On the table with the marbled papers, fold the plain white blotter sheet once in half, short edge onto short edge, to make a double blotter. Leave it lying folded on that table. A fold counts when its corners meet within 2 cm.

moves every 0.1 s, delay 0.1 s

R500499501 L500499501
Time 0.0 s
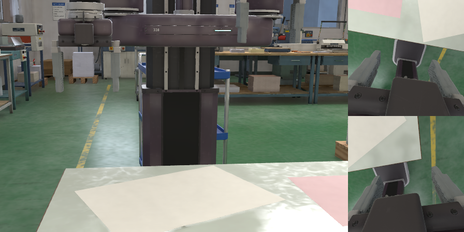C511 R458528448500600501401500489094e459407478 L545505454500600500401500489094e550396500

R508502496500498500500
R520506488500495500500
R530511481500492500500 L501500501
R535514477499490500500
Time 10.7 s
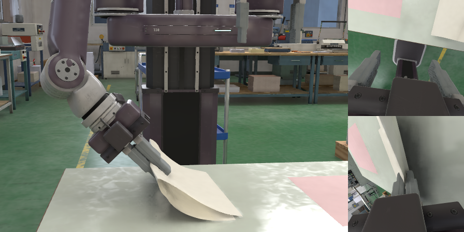C511 R496559419570571504429571497006e457460454 L545505454500600501401500488094e550395500

hold
hold
hold
hold
R501499502500500500532
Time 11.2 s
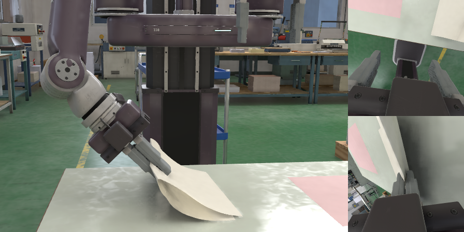C511 R496559419570571504429571497006e457460454 L545505454500600501401500488094e550395500

hold
R500499501
hold
R497499501499500503522
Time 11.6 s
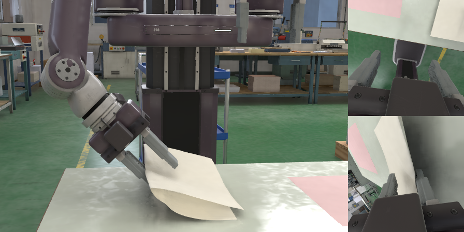C511 R496559419571571504429571497038e457460454 L545505454500600501401500488094e550395500

R492500501499500509500
R488500501499500514517
R485500500499500516500
R483498500499500517506
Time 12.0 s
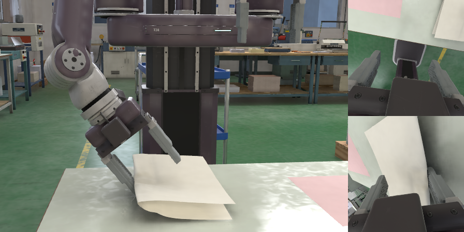C511 R492560419560580503420560496077e458455454 L545505454500600501401500488094e550395500

R482494500499500517500
R483490502499500517492
R485487508499500517500
R491486518500500517460
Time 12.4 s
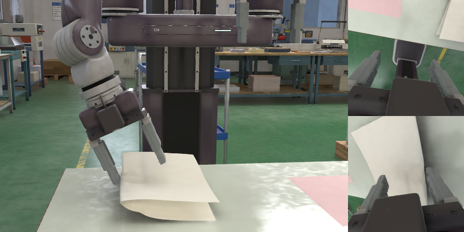C511 R484557420538592501408538495075e461446456 L545505454500600501401500488094e550396500

R498489530500500517500
R503495537500500517463
R506502536500500517500
R507505526500500513500
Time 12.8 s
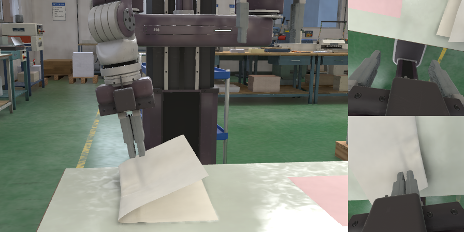C511 R483554432515599500401515495006e469434460 L545505455500600501401500488094e550396500

R505503513500499507500
hold
R500500501500500500500
hold
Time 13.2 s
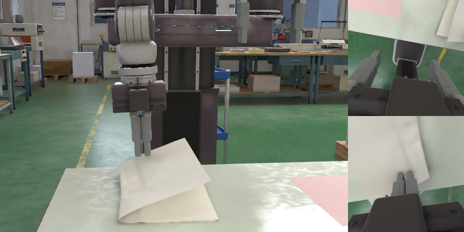C511 R484556437505600500400505495006e476433461 L545505454500600501401500488094e550396500

hold
R501514502
R502528501
R501529501
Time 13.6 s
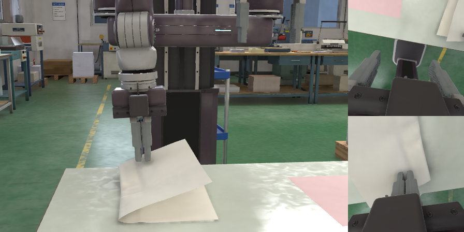C511 R485560437505600500400506495006e476435460 L545505455500600500401500488094e550395500

R500521501
R500513501
R500507501
R500503501
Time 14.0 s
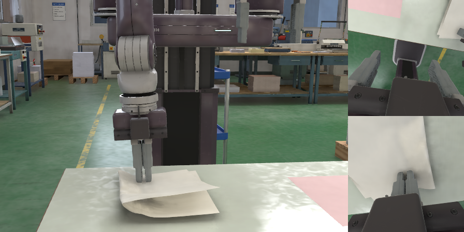C511 R485568437506600500400506495006e477444458 L545505454500600501401500488094e550395500

R500500501
R500487500
R500474495
R501472478
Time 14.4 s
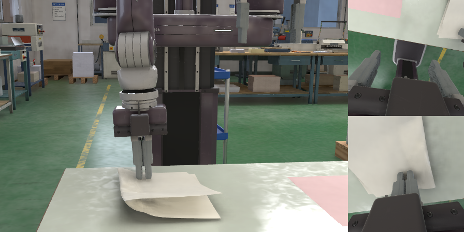C511 R485565436506600500400506495006e477443458 L545505454500600501401500488094e550396500

R502479461
R502488450
R502495447
R501503447
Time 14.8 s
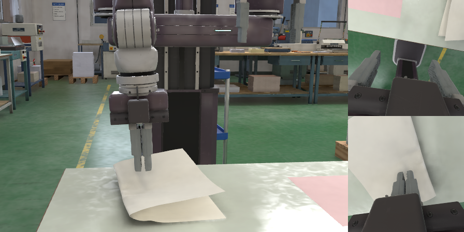C511 R486558419506600500400506495006e476440457 L545505454500600500401500488094e550396500

R501509451
R501519468
R501527486
R501523496
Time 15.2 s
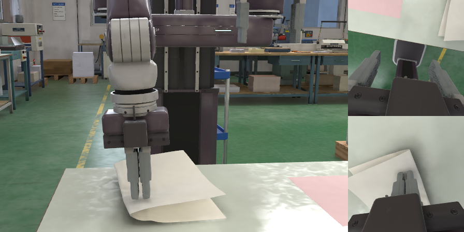C511 R486564402505600501400506495006e475457452 L545505454500600501401500488094e550395500

R501513500
R500505501
hold
hold
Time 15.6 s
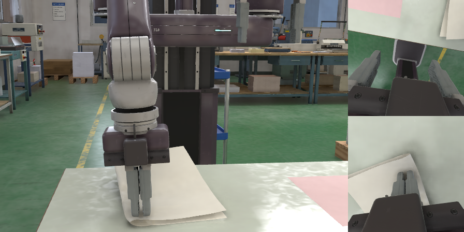C511 R487568401506600500400506495006e475464452 L545505455500600500401500488094e550395500

hold
hold
hold
R499487503500500500504
R497471505500500500540
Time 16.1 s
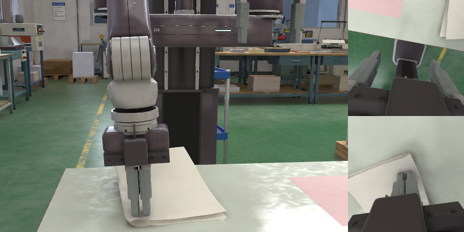C511 R487568401505600500400505495006e475464452 L545505454500600501401500488094e550396500

R492459511500500500540
R486455519500500500540
R480457526500500500540
R477463530501500500516
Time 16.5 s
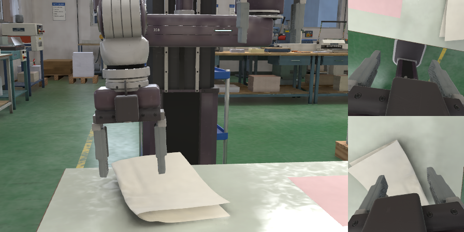C511 R482551406506600499400506495088e473446453 L545505454500600501401500488094e550395500

R479471528
R484479521
R491489513
hold
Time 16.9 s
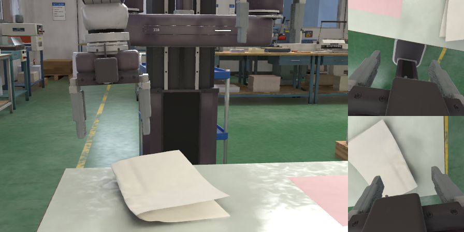C511 R474540416506600499400506495094e468429459 L545505454500600501401500488094e550396500

R500499502
hold
hold
hold
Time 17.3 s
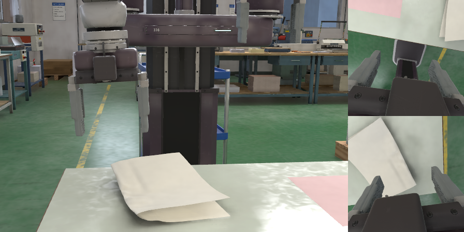C511 R474540416506600500400506495094e467428460 L545505454500600501401500488094e550396500

hold
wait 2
R499506516500495501460
R497514531500490501460
R497522536500488501460
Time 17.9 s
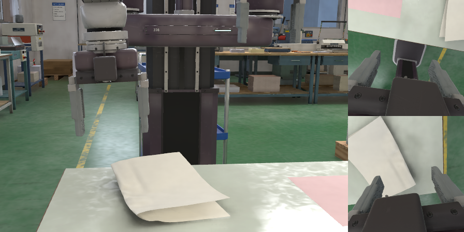C511 R474541419505600500400505492082e467428460 L545505454500600501401500488094e550396500

R497528532500487502460
R498529523500488502466
R499526513500491501500
R500523505500495500500
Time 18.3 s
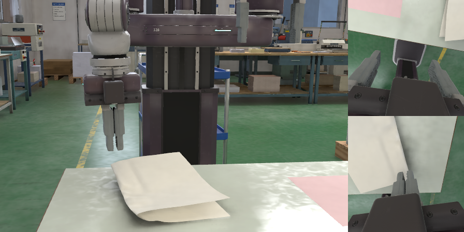C511 R472554432503600501404503473006e468434459 L545505454500600501401500488094e550396500

R500522502
R502519502
R503516502
R504513502
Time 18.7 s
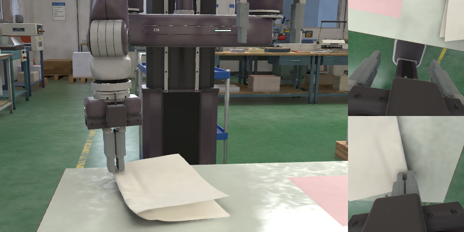C511 R473563433503600502405503470006e469440457 L545505454500600501401500488094e550396500

R504512503
R504509502
R502506501
R501503501500500500497
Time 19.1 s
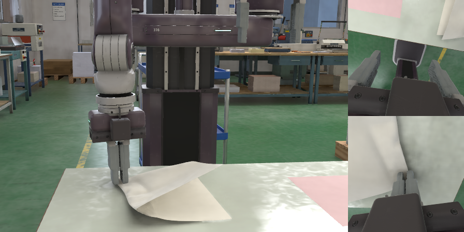C511 R474568433503600502405503470006e470445456 L545505454500600501401500488094e550395500

hold
R500501501500500500508
hold
hold
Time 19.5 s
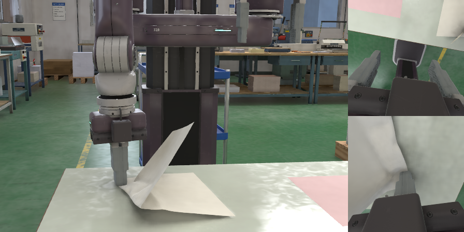C511 R474568433503600501405503470000e470446456 L545505455500600501401500488094e550396500

hold
hold
hold
hold
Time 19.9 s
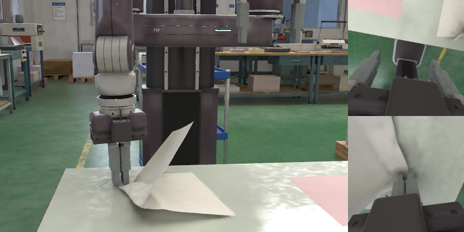C511 R474568433503600501405503470006e470445456 L545505454500600501401500488094e550396500

hold
R500491501
R500480499499500499500
R500471492
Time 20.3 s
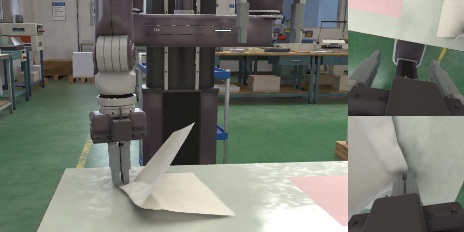C511 R474567433503600502405503470006e470444456 L545505454500600501401500488094e550396500

R500469483
R503475469
R507484458
R509493460
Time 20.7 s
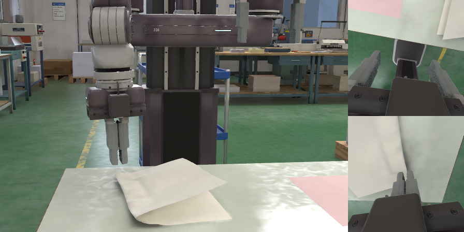C511 R475556425504600500405504470006e469437458 L545505455500600500401500488094e550396500

R509497467
R506499482
R502499495
hold
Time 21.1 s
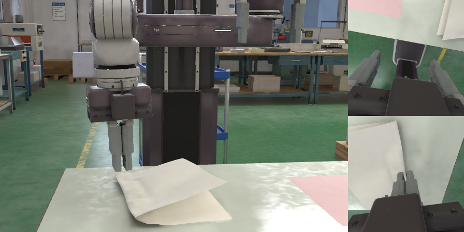C511 R478554411503600501405504470006e471443455 L545505454500600501401500488094e550395500

hold
R500499501500500500500
hold
hold
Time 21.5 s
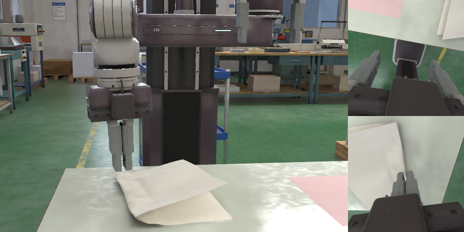C511 R478554411504600501405504470006e471443455 L545505454500600501401500488094e550395500

R509501486
R516503471
R518508464
R516514465
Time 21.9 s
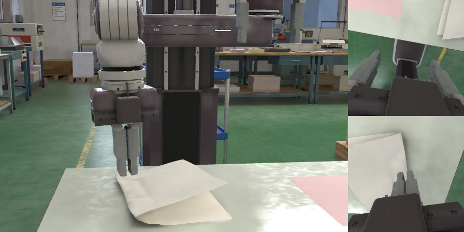C511 R482555405503600501405504470006e473448453 L545505455500600500401500488094e550395500

R510520476
R505523487
R502521495
R501519500
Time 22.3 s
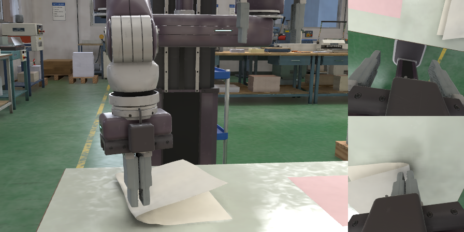C511 R486563394503600502405504470006e475469451 L545505454500600501401500488094e550395500

R500514501
R500510501
R500505501
hold
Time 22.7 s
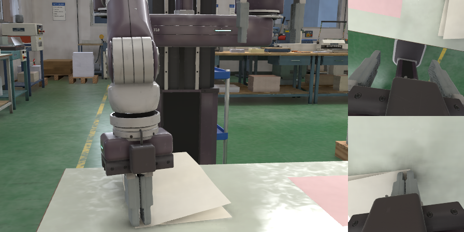C511 R487569393503600501405504470006e475478452 L545505455500600500401500488094e550395500

hold
hold
hold
hold
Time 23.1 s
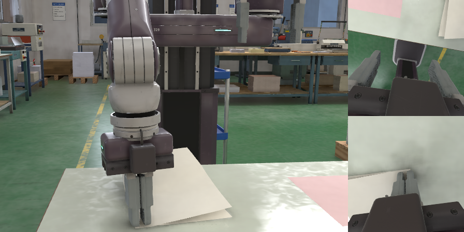C511 R487569393503600501405503470006e475478453 L545505455500600500401500488094e550396500

hold
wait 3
R499495503
R498485503501500500500
R495472505
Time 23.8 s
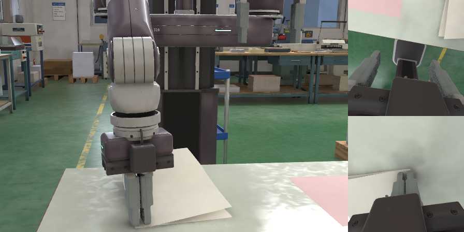C511 R487568394503600501405503470006e475476452 L545505454500600501401500488094e550396500

R491466512
R489469521
R488477526
R492487519e497471501 Le500502499
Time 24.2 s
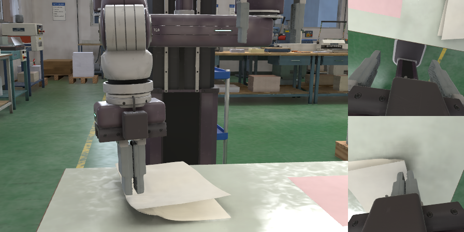C511 R483557398503600501405503470006e473456452 L545505454500600501401500488094e550395500

R497495508e500489499
hold
hold
hold
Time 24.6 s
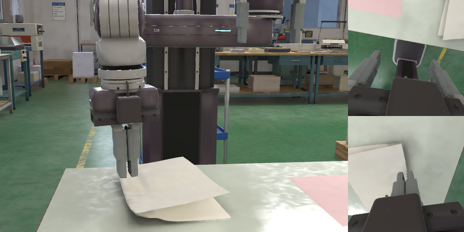C511 R481554402503600501405504470006e472449452 L545505454500600501401500488094e550396501

hold
hold
hold
hold
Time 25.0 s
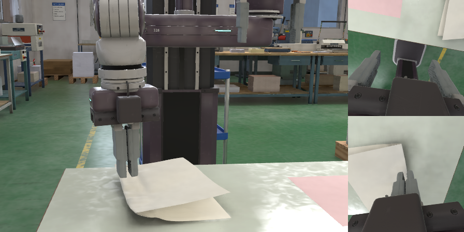C511 R481553402503600502405504470006e473449452 L545505454500600501401500488094e550396501

R500499501499477500532 L492505498499499502460
R500499501498455500540 L482511495499499504460
R500499501498446500540 L476516494499498505460
R500499501498446500540 L474518493499498505460
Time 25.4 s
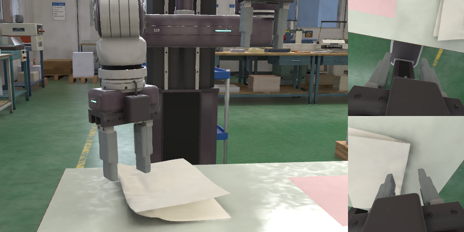C511 R481553402503600501426503433058e473448452 L540508453497600500401497487054e549397499

R500499501499445500536 L473519492499498506461
R500500502499448500500 L473520492498498506500
R504506504499461501500 L473521492498498506500
R507512506498474501500 L472521492498498507500
